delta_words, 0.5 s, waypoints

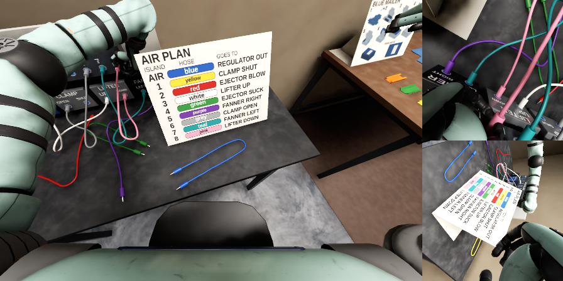R 390 142 343, 7 77 64, -100 8 0, 12, tips 14 22 91, 14 57 91, 5 37 62. L -334 306 466, -96 27 -7, -27 -96 -5, 3, tips 17 -28 90, 15 -48 92, 6 -38 53. Base. Head 0 52. Camera 480, 0 87 49, 100 0 0

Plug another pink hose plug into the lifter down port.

R left 1 down 1 away 3 tipaway 0 open 1t500500500i500500500m500500500 L right 1 near 6 tipaway 0 close 3t500484491i504516489m500500500 B500500500
